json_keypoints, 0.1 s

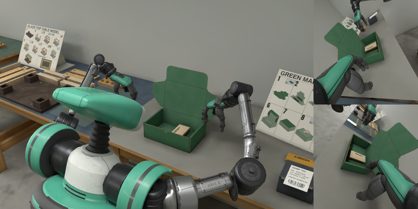R 616 -181 933, 0 1 -100, 32 95 1, 75, tips 15 2 124, 24 92 126, 7 92 126, -10 40 66, -21 39 59. L 574 248 946, 2 -7 -100, -36 93 -7, 41, tips 15 -18 124, 24 -75 125, 7 -75 126, -10 -40 66, -22 -39 60. Base. Camera -417 -610 1629, 72 50 -48, 56 -83 -2
{"right": {"points": [615.0, -181.8, 1053.1, 600.3, -226.2, 932.8, 630.7, -135.8, 933.5], "thumb": [14.9, 1.7, 124.5], "index": [23.5, 92.1, 125.6], "middle": [6.5, 92.2, 125.8], "ring": [-9.6, 40.2, 65.9], "little": [-21.2, 38.9, 59.3]}, "left": {"points": [571.3, 256.0, 1066.1, 563.1, 276.5, 944.3, 584.9, 219.2, 948.6], "thumb": [14.7, -18.4, 124.3], "index": [24.2, -74.5, 125.2], "middle": [6.5, -75.2, 125.5], "ring": [-9.8, -40.3, 66.1], "little": [-21.6, -39.2, 59.8]}, "base": [0.0, 0.0, 0.000]}

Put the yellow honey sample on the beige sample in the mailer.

{"right": {"points": [631.5, -246.6, 1046.6, 606.7, -288.9, 926.6, 655.9, -204.2, 926.6], "thumb": [14.9, -0.1, 124.5], "index": [23.5, 93.9, 125.6], "middle": [6.5, 94.0, 125.8], "ring": [-9.7, 40.2, 66.1], "little": [-21.5, 38.7, 58.5]}, "left": {"points": [571.5, 255.9, 1066.0, 563.1, 276.7, 944.1, 585.1, 219.1, 948.4], "thumb": [14.8, -18.2, 124.3], "index": [24.2, -74.6, 125.2], "middle": [6.5, -75.6, 125.5], "ring": [-9.9, -40.9, 65.9], "little": [-21.2, -38.5, 59.2]}}
